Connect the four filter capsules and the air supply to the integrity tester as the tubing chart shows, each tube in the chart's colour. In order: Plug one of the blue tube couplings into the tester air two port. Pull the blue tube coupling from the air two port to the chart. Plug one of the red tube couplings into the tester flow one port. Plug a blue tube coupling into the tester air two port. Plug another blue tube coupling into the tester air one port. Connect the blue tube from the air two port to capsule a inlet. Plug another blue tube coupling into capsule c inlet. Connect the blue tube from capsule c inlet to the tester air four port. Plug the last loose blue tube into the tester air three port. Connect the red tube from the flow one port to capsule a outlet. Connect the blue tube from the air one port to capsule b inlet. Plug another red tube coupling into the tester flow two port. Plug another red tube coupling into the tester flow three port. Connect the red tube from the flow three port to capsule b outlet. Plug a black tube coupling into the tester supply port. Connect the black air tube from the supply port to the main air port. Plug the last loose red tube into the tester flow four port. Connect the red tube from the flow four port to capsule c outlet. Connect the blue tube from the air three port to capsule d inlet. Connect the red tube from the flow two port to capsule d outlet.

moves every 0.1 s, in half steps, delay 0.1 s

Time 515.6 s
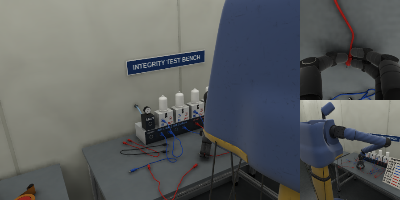C519 R566693568486599504471500404005t500484659i515510660m485512661e660554610

Rt500512492i500491495m500489494
Rt500513492m500488494
Ri500491495
Rt500514492
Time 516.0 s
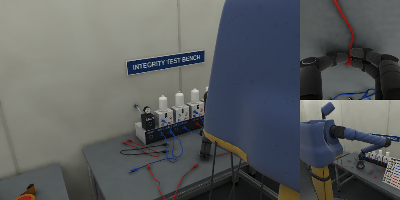C519 R566693568487599504471500404005t500484659i515510660m485512661e660554610

Rt500514491i500490494m500487493
R502486498
R506458499e515472505
R516422502e529450505
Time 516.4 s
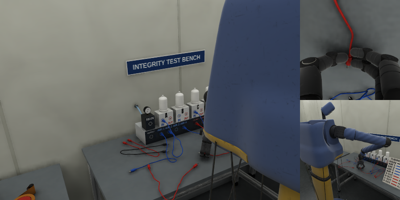C519 R566691568486599504471500404004t500484659i515510659m485512661e661553610

R526386504t500516490i500489494m500485492e549428505
R537364505500492500500e564416498
R541352508500480498500t500517489i500488493e576408495
R535348509500466500500t500518489m500484491e579412484
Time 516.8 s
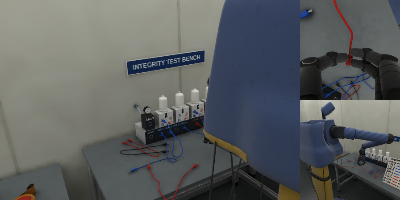C519 R572667569485599504474500403004t500484659i515509659m485512661e670540611

R523346506500454504500t500518488i500487493e582412478
R500352496503444510500m500483491e572420477
R466368477505438516500t500519487i500486492m500482490
R438406460503440514500
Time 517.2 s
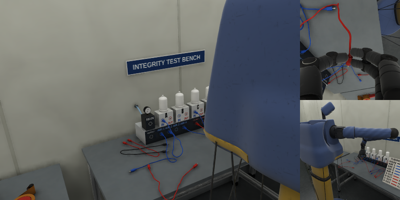C519 R575637569479598500508502400004t500485660i515509660m485512661e686522608

R421466449502448504500
R413512446502456496500t500521486i500485491m500481489e374506544
R415536446501460490500e353514544
R421546447501460490500t500519487i500486492m500482490e352520532
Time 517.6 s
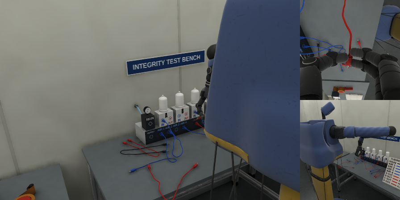C519 R559632560479597494543504410004t500485660i515509660m485512661e671518613

R429554447501460490500t500521486i500485491m500481489e355532520
R429570447501458490500
R422592445503456494500
R421612447502462498500t500521485m500480488e372580490
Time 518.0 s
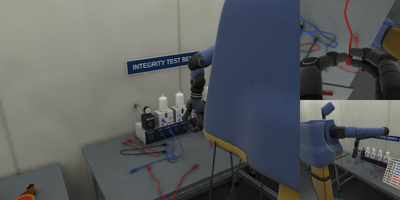C519 R544646549489599490568500427004t500485660i515509660m485513662e638525619

R423622455502474500500e394588482
R432624464502486502500e417592476
R439620470e437590474
R454602478500500502500
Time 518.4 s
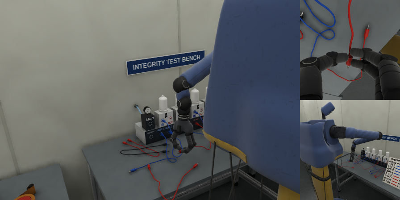C519 R528672541493599489580499440004t500485660i515509660m485513662e612542615

R468582485
R481560494
R492546497
R498534498
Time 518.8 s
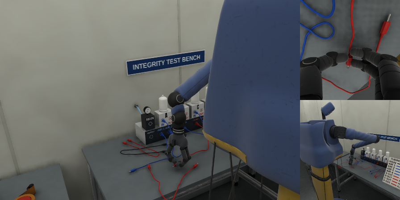C519 R522688538493599488580499440004t500485660i515509660m485513662e603556610

R498522500t500520486i500486491m500481489
R500512498t500517489i500488493m500484491
Rt500516490i500489494m500485492
hold
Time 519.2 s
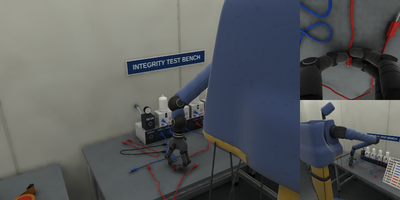C519 R522693538492599488580499440004t500485660i515509660m485513662e603560609

hold
Rt500518489i500487493m500483491
Rt500513491i500492495m500488493
Rt500502496i500503498m500499496
Rt500493498i500512500m500508498
Rt500491499i500513500m500510499
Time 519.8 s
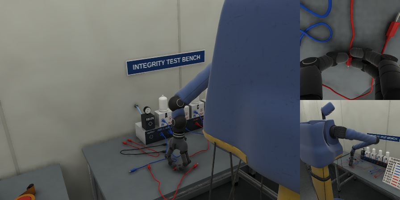C519 R522693538492599489580500440004t500485660i515510660m485513661e604560609

Rt500490501i500512501m500510500
Rt500496500i500505500m500505500
Rt500499500
hold
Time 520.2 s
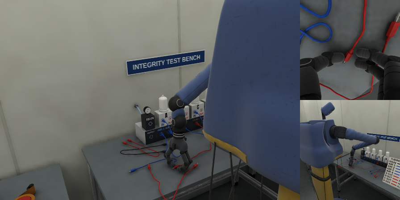C519 R522693538492599489580500440025t500475659i515523660m485523660e604560609

hold
hold
hold
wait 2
R506474501500498500500
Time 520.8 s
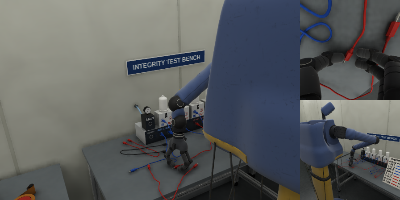C519 R522693538492599489580500440025t500476658i515523660m485523660e604560609

R519454510500494500500e524462516
R553456531500484500500e559452525
R585474550500476500500e589454526
R606484562500472500500
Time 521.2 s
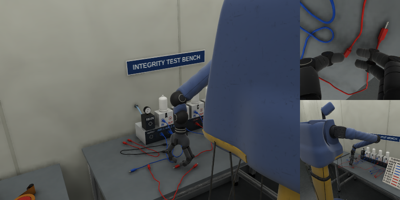C519 R527686541492599488583500444025t500476658i515523660m485523660e609553612

R607484564500470500500
R607486564500468500500
R607486564500468498500e615456507
R607484564500470498500e611452502
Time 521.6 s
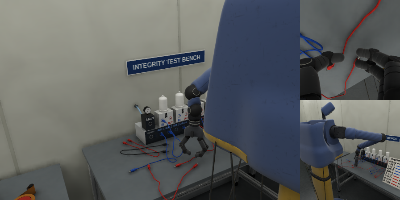C519 R549683555494599487593501463025t500476658i515523660m485523660e633545616

R607486564500470498500e608456496
R605486564502470500500e610460490
R609486564500468500500e609462484
R609484566500468500500e607458480
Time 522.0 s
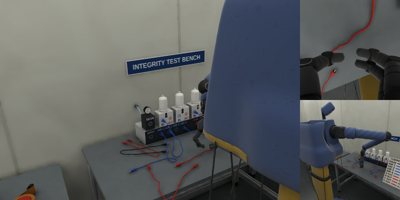C519 R571681569497599486599500485025t500476658i515523660m485523660e656536615

R607486564500470498500e604472474
R607484564502470498500e611490463
R604484562502470498500
R600486557500472498500
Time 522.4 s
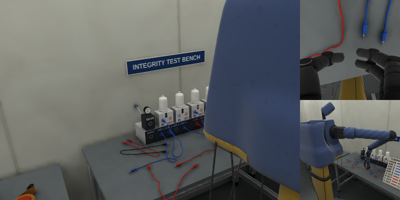C519 R594678583500599486600501508025t500476658i515523660m485523660e680530610

R587488552500476498500
R564490538502482500500
R543492526502488500500
R521494512502494498500
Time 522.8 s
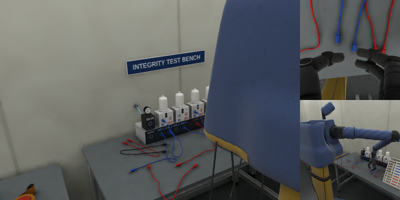C519 R613676594503599486597501525025t500476658i515523660m485523660e696526603

Re508508495
hold
R500498496500500500500
hold
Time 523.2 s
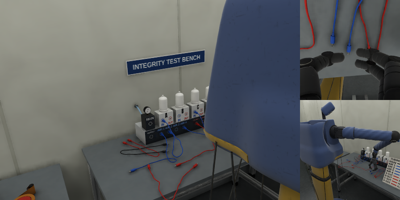C519 R615676596504599487596500528025t500476658i515523660m485523660e699527601

hold
R501528494
R501558490
R503572488
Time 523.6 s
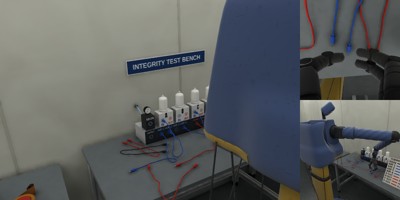C519 R615677596503599487596500528025t500476658i515523660m485523660e698528601

R501566490e475532508
R501548492e479518508
R500530496e488516503
R500512498e496508500
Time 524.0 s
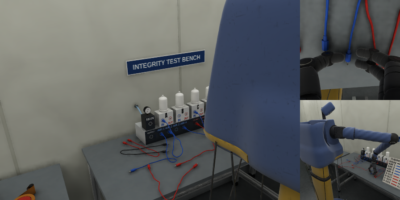C519 R616692594504599486596500528025t500476658i515523660m485523660e692534604

Re502506498
Ri500500502
hold
Ri500501502
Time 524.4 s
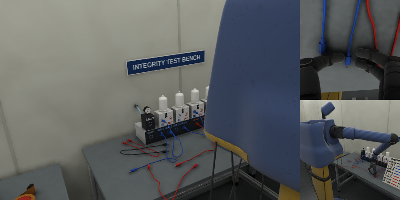C519 R616693594504599487596500528024t500476658i515522659m485523660e692535604

hold
Rt500502500i500500502m500499500
Rt500505500i500497501m500495500
Ri500496501
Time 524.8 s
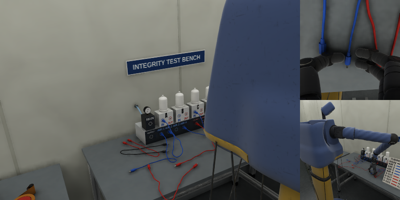C519 R616693595504599487596500528024t500476658i515522659m485523660e692535604

Rt500504500m500495500
Rt500503500i500497501m500495500
Rt500503500i500497501m500495500
Rt500503500i500497501m500495500
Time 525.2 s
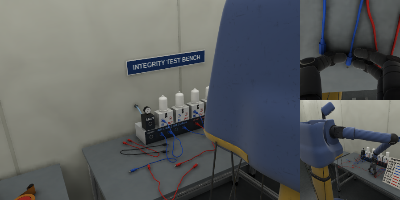C519 R616693595504599487596500528014t500481658i515517659m485517660e692535604

Rt500504500i500497501m500495500
Rt500499500i500497501m500501500
Rt500498500i500497502
Rt500505497i500498499m500495498
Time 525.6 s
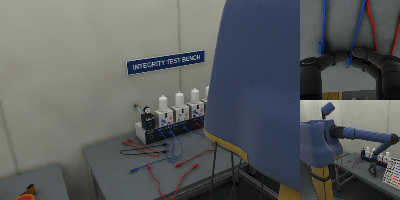C519 R616693595504599487596500528009t500483659i515514659m485514660e692535604

Rt500513493i500493496m500489495
Rt500519488i500488493m500484491
Rt500518488m500484491
Rt500518489i500487494
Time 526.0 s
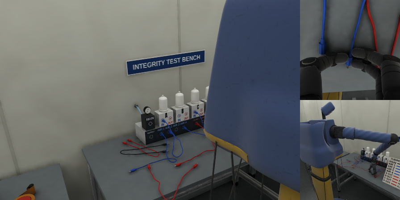C519 R616694594504599487596500528006t500485658i515512658m485513659e692535604

hold
hold
Rt500518488i500487493m500483491
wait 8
R498470500500504500500
